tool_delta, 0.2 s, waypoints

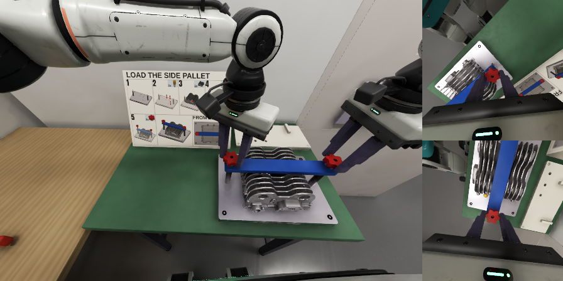R 324 299 219, 0 100 0, -4 0 100, 41. L 55 299 229, 0 100 0, -81 0 58, 40. Base. Head -4 46. Camera 460, 0 72 70, 100 0 0

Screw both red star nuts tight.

R499500500500500559461 L501499500500501558490 B500500500
